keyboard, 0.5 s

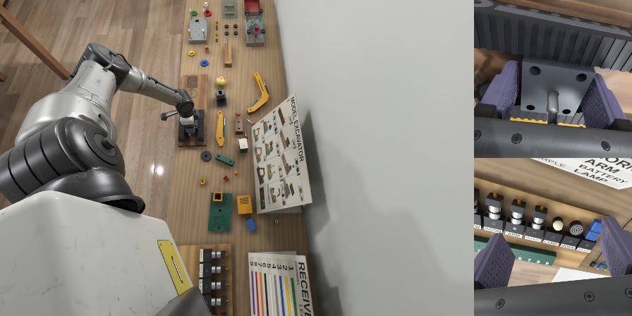R 30 726 -314, -1 100 -2, 50 -1 -86, 94. L -216 881 515, 0 100 0, -4 0 100, 68. Base. Head 61 69. Camera 937, 0 93 36, 100 0 0

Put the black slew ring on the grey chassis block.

L> d25 r36 s3 e4
